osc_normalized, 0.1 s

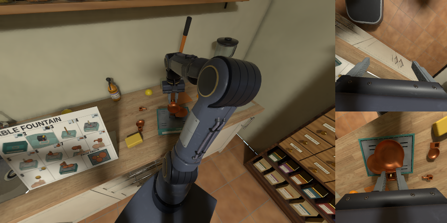R 280 -474 192, -1 0 -100, 74 67 0, 25. L 392 398 213, 0 0 -100, 0 100 0, 110. Base. Head -54 48. Camera 18 -64 639, 39 -54 -74, -81 -59 0

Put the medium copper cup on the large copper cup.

[-0.001, 0.005, -0.044, 0.000, 0.000, 0.000, 1.00, 0.000, 0.000, 0.000, 0.000, 0.000, 0.000, -1.00, 0.000, 0.000, 0.000, 0.000, 0.000]
